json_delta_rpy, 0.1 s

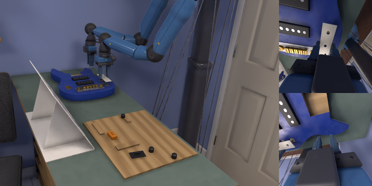R 521 -273 109, 0 0 -100, 30 -95 0, 29. L 445 -78 90, 1 0 -100, -94 -33 -1, 37. Base. Camera 569 1451 652, -21 -90 -40, -98 19 7

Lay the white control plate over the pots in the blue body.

{"left": {"position": {"x": 0.3, "y": -0.2, "z": -3.3}, "grip": 0.25}}
